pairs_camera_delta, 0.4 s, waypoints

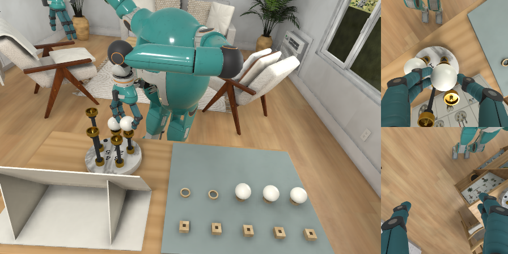R -554 -412 953, -10 78 62, 79 44 -43, 126, tips 0 -75 146, 12 74 147, -12 74 147. L -214 -19 753, -10 78 62, 80 43 -41, 44, tips 0 31 145, 12 -30 146, -12 -31 147. Base. Camera 646, 10 -78 -62

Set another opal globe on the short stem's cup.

R: position x=+0 y=+0 z=+0 rotation rx=+0.2 ry=+0.0 rz=-0.1 middle middle_x=+0 middle_y=+0 middle_z=+0 | L: position x=+0 y=+3 z=+2 rotation rx=-0.2 ry=+0.1 rz=+0.0 grip=-14 thumb thumb_x=+0 thumb_y=-11 thumb_z=-3 index index_x=+0 index_y=+9 index_z=-2 middle middle_x=+0 middle_y=+10 middle_z=-2 | base forward=+0 left=-1 turn_left=+0.0
